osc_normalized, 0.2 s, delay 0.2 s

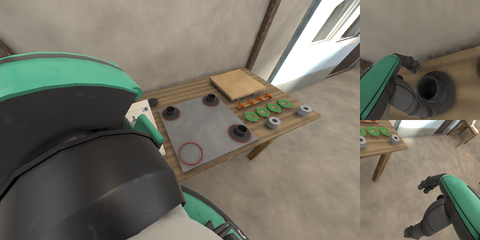R 512 -290 324, 0 0 -100, 98 18 0, 84, tips 15 -3 125, 24 96 126, 6 97 125, -10 40 66, -21 40 59. L 21 867 52, 0 0 -100, 11 -99 0, 84, tips 15 3 125, 23 -96 126, 6 -96 126, -10 -40 66, -21 -40 59. Base. Head 52 48. Camera 73 62 587, 37 53 -77, 79 -61 -5

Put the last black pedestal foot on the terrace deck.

[0.000, 0.000, 0.000, 0.000, 0.000, 0.000, -0.76, 0.000, 0.000, 0.000, 0.000, 0.000, 0.000, 0.000, 0.000, 0.000, 0.000, 0.000, 0.000, 0.000, 0.000, 0.000, -0.002, 0.006, -0.075, 0.000, 0.000, 0.000, -0.75, 0.000, 0.000, 0.000, 0.000, 0.000, 0.000, 0.000, 0.000, 0.000, 0.000, 0.000, 0.000, 0.000, 0.000, 0.000, 0.000, 0.000, 0.000, 0.000, 0.000]
